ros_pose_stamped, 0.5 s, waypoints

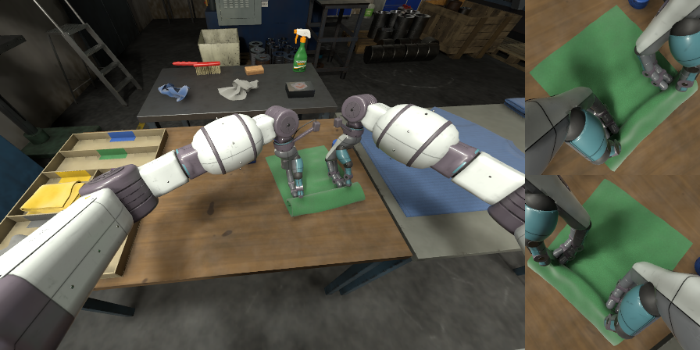R 608 -342 843, -80 -14 -58, 52 30 -80, 12, tips 21 42 153, 30 74 154, 6 75 154. L 580 -173 842, -80 -14 -58, -60 11 80, 13, tips 21 -41 153, 30 -75 154, 6 -74 154. Base. Head -6 50. Camera 205 -7 1407, 63 -6 -77, -10 -100 0
right_pose: {position: {x: 0.6076, y: -0.3418, z: 0.8432}, orientation: {x: -0.500, y: -0.735, z: 0.317, w: 0.331}}
right_gripper: {position: 0.0124}
right_thumb: {thumb_x: 0.0213, thumb_y: 0.0415, thumb_z: 0.1531}
right_index: {index_x: 0.0298, index_y: 0.0742, index_z: 0.1542}
right_middle: {middle_x: 0.0058, middle_y: 0.0745, middle_z: 0.1542}
left_pose: {position: {x: 0.5801, y: -0.1729, z: 0.8420}, orientation: {x: 0.616, y: -0.642, z: -0.256, w: 0.378}}
left_gripper: {position: 0.0134}
left_thumb: {thumb_x: 0.0213, thumb_y: -0.0409, thumb_z: 0.1531}
left_index: {index_x: 0.0299, index_y: -0.0752, index_z: 0.1544}
left_middle: {middle_x: 0.0060, middle_y: -0.0743, middle_z: 0.1541}
base: {forward: 0.0000, left: 0.0000, turn_left: 0.000}
head: {pan: -0.099, tilt: 0.881}

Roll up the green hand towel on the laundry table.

right_pose: {position: {x: 0.6055, y: -0.3431, z: 0.8450}, orientation: {x: -0.499, y: -0.736, z: 0.316, w: 0.331}}
right_gripper: {position: 0.0278}
right_thumb: {thumb_x: 0.0210, thumb_y: 0.0350, thumb_z: 0.1539}
right_index: {index_x: 0.0298, index_y: 0.0812, index_z: 0.1542}
right_middle: {middle_x: 0.0058, middle_y: 0.0849, middle_z: 0.1544}
left_pose: {position: {x: 0.5771, y: -0.1732, z: 0.8438}, orientation: {x: 0.615, y: -0.641, z: -0.257, w: 0.379}}
left_gripper: {position: 0.0294}
left_thumb: {thumb_x: 0.0217, thumb_y: -0.0344, thumb_z: 0.1529}
left_index: {index_x: 0.0298, index_y: -0.0803, index_z: 0.1541}
left_middle: {middle_x: 0.0060, middle_y: -0.0876, middle_z: 0.1548}
base: {forward: -0.0001, left: 0.0000, turn_left: 0.000}
